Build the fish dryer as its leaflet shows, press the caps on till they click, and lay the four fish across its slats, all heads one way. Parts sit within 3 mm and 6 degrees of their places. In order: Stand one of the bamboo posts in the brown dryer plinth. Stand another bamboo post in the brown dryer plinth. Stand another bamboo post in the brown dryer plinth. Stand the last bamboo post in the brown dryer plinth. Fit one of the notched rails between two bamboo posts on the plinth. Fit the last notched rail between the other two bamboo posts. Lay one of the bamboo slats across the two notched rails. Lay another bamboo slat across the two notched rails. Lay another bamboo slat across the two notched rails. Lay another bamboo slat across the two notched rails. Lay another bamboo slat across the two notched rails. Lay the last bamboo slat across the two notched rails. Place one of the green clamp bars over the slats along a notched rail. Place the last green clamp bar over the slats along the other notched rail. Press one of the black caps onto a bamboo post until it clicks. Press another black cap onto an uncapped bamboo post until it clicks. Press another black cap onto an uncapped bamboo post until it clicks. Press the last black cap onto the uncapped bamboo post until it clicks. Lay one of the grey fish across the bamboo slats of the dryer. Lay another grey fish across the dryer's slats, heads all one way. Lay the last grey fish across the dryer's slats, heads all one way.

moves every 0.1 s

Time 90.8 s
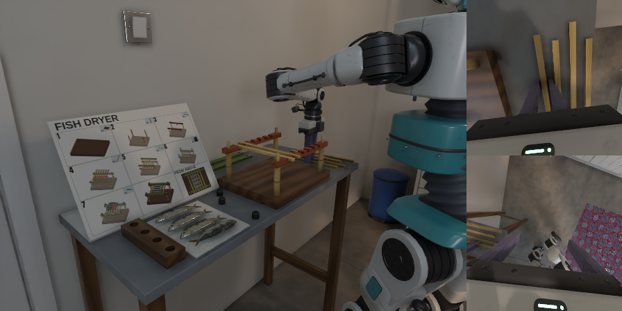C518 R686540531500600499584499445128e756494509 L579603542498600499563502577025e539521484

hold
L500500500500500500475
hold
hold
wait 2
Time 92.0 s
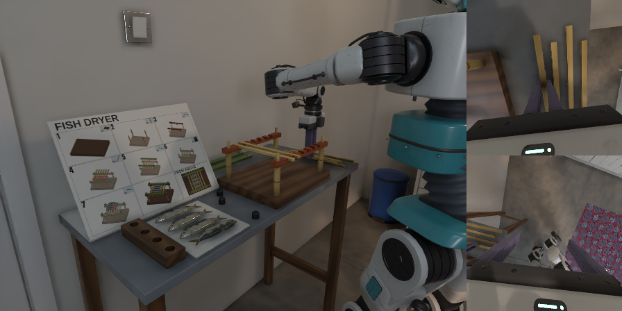C518 R686540531500600499584499445128e756494509 L579596543498600500563501577014e537519484

L498453496500500500500e491477498
L494452492e486475493
L489455485501500498500e480477487
L481463476502500497500e469485473
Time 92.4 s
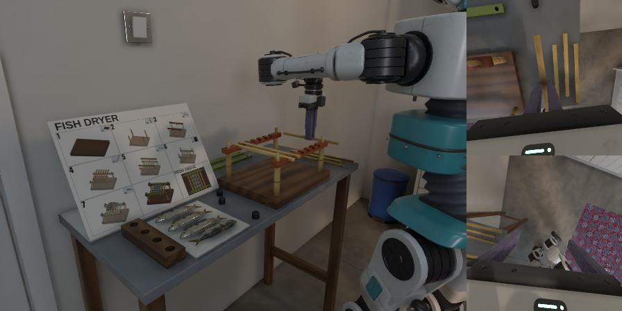C518 R686540531500600498584499446128e756494509 L577576539499600502563499577014e531509481

L473471469503501496500e464491463
L470477465503501496500e464493457
L470480464503501496500
L469483463503500496500
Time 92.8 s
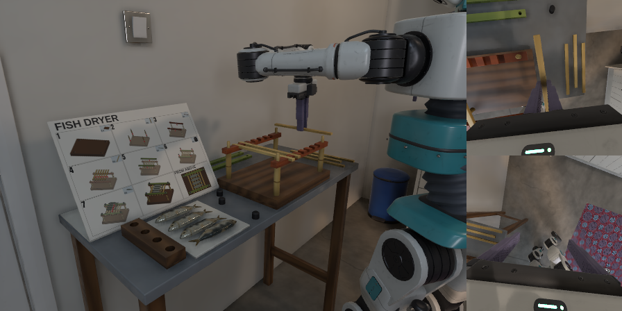C518 R686540531500600498584499446128e756495509 L565564524505600508564491576014e516505462

L469487461503500496500
L470494459503501496500
L471499460504501496500
L470501460504501496500
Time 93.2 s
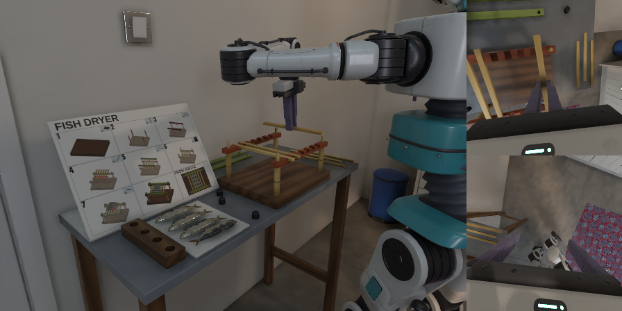C518 R686540531500600498584500446128e756494509 L552561507511598515564482575014e506505435

L469502460504501496500
L469501462504500496500
L471501465503500496500
L481507476502501497500
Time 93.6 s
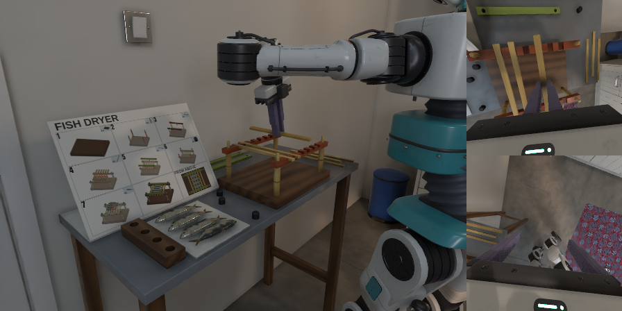C518 R686540531500600498584499445128e756494509 L538562490517596521563473573014e508502406

L491513488
L497512495
L499507499
L500504499
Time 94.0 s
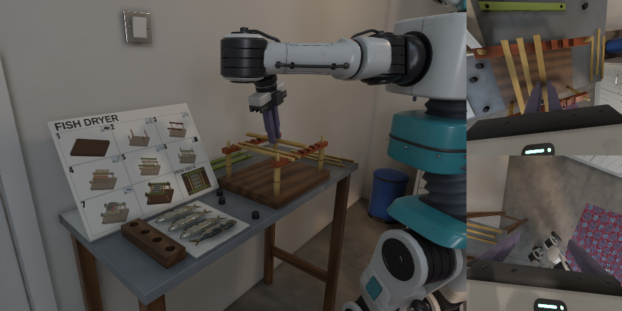C518 R686540531500600499584499445128e756494509 L536566486518596522563472572014e509501401

L500503500
L500502500
hold
hold
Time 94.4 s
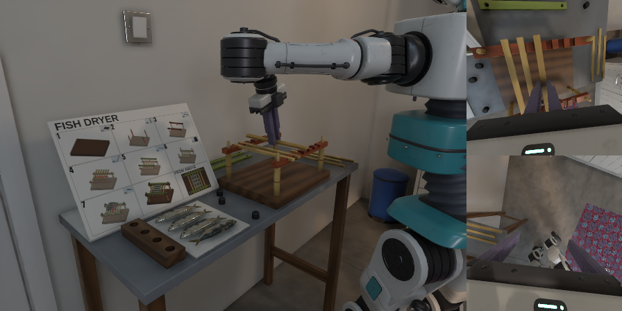C518 R686540531500600499584499445128e756494509 L536567486518596522563472572014e509501401

L499504500500499500500
L498507499
L498507499
L499504500
